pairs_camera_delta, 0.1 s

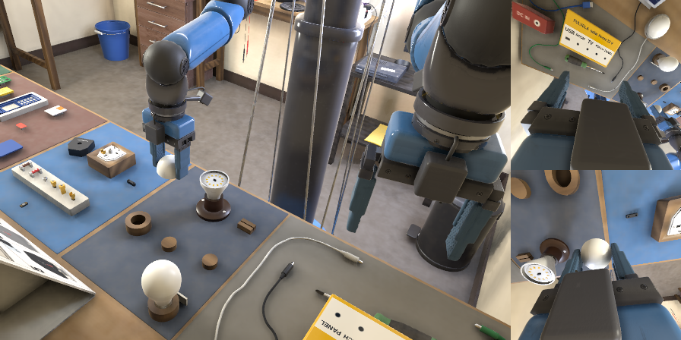R -177 -9 822, -9 80 60, -82 -40 41, 55. L 158 63 421, -9 80 60, -95 -25 19, 94. Base. Camera 570, 9 -80 -60

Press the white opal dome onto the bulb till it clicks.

R: position x=+21 y=-22 z=-29 rotation rx=+0.2 ry=+0.1 rz=-0.1 grip=-5 | L: position x=+0 y=+0 z=+0 | base forward=+0 left=+0 turn_left=+0.0
